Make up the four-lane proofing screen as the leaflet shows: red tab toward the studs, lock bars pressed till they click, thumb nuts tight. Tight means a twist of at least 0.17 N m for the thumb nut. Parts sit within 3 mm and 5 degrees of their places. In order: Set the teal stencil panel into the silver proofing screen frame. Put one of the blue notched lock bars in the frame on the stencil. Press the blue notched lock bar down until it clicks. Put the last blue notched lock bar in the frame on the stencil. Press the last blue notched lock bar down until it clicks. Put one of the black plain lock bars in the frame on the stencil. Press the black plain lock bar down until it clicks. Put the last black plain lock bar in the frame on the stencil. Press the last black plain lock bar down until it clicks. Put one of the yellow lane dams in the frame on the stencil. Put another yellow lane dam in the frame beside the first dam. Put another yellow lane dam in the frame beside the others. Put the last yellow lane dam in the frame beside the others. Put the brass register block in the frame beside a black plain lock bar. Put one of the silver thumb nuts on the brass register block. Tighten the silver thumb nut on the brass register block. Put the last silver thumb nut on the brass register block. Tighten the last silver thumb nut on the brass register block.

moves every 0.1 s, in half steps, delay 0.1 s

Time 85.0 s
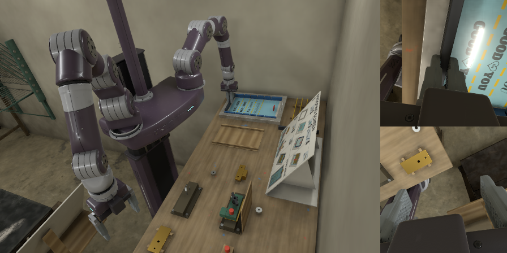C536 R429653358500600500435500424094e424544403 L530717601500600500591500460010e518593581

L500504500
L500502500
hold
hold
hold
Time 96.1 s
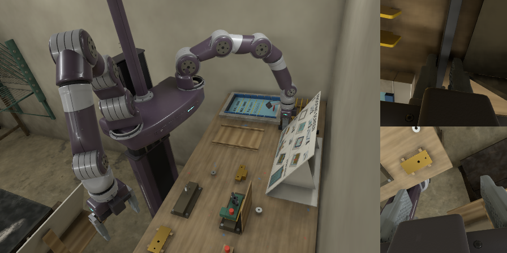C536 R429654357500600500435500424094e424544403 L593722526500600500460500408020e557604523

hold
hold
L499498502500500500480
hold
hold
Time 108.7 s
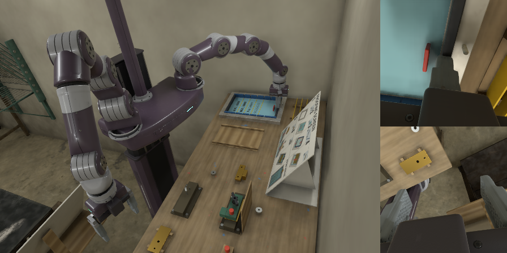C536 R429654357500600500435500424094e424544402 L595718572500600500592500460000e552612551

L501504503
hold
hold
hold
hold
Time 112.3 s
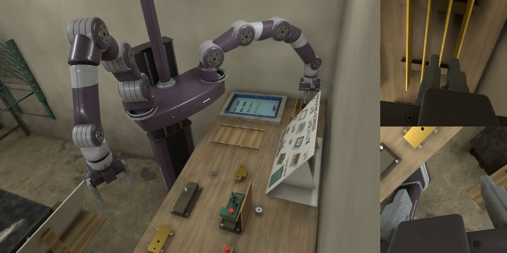C536 R419653386500600500419500442094e424544430 L629705554500600500591500459013e582596544

hold
L497502501
L499506502
L500514504
L497520505
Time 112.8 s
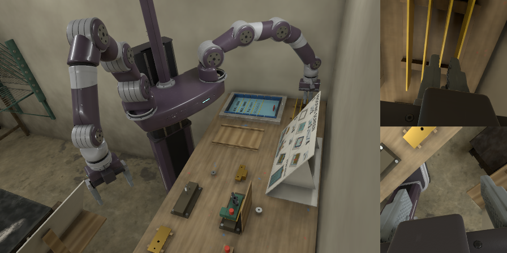C536 R418654385500600500419500442094e424544430 L629705554500600500591500459013e582597544

L497528505500498500500
L498532503
L496538502
L497538501
L499530502
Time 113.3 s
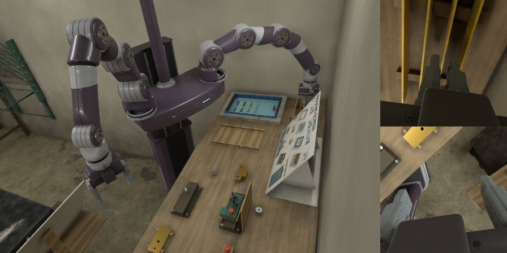C536 R418654385500600500419500442094e424544430 L628714555500600500592500460013e583605545

L497522501
L497514501
L497508501
hold
hold
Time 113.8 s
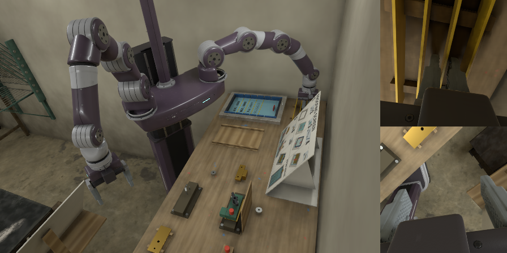C536 R418654385500600500419500442094e424544430 L628720555500600500592500460013e583611545

hold
L497498501500500500487
hold
hold
hold
hold
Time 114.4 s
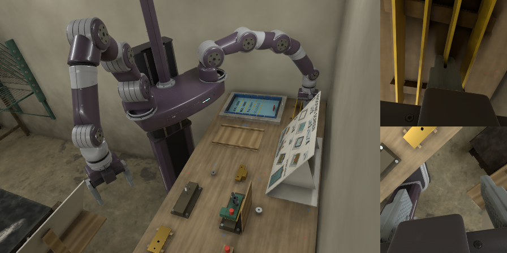C536 R418654385500600500419500442094e424544430 L628720555500600500592500460002e583611545

hold
L498490499
L498478499
L497460501
L492446505
L476436511
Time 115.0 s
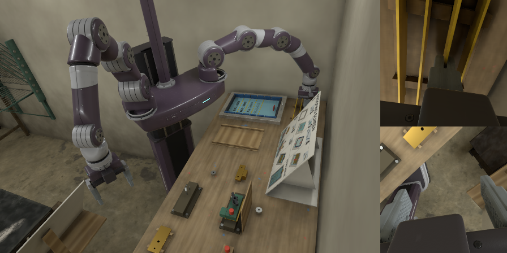C536 R418654385500600500419500442094e424544430 L628716555500600500592500460002e583607545

L458436518500500500500
L434460529
L416488539
L409500542
L408500544
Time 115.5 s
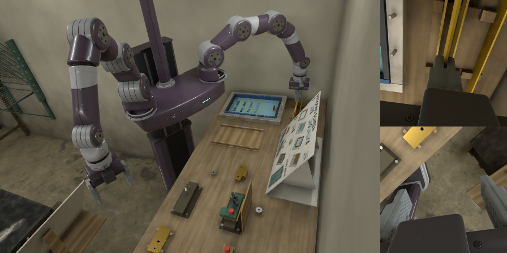C536 R418654385500600500419500442094e424544430 L615704561501600500591499460002e577589550

L408500544
L409500542
L408500541
L408500541
L408500541
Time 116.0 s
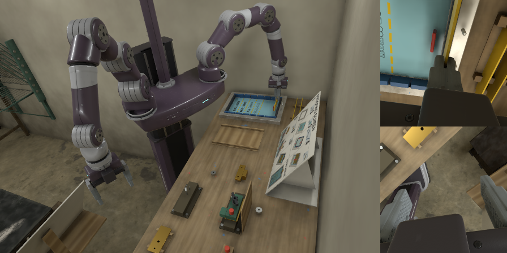C536 R418654385500600500419500442094e424544430 L591705572501600500592499460002e568582561

L408500541
L409502542
L411502543
L409502542
L408502541
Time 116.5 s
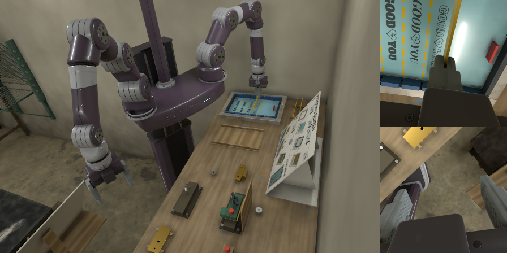C536 R418654385500600500419500442094e424544430 L567705583501600500592499460002e556580574

Re500498500 L409502542e429502540
Re498498499 L415506541e425506533
Re500498500 L437520529e446522525
Re500498500 L464534515e470536517
L487534506e486532510
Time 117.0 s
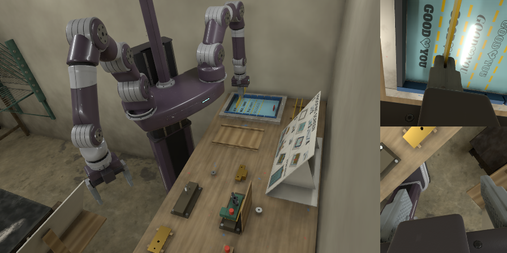C536 R418654386500600500419500442094e424544430 L545708593500600500592500460002e539582584

Re501500503 L497524501e495524504
L500510500e498512503
Le498502503
hold
hold
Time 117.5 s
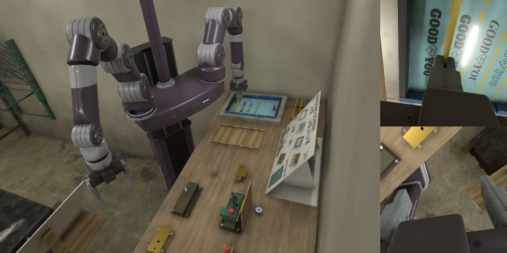C536 R418653386500600500419500442094e424544430 L543713594500600500591500460002e538587585

hold
hold
L501500498
L504500498
hold
hold
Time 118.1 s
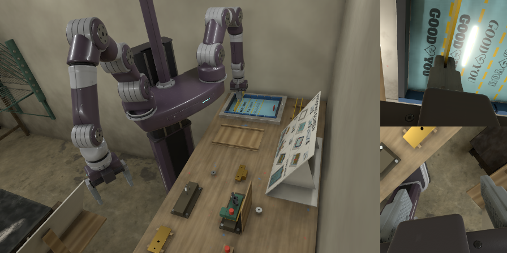C536 R418653386500600500419500442094e424544430 L544713594500600500592500460002e538587585

hold
L497500501
L499502502
L499504502
L500504500
L500504500
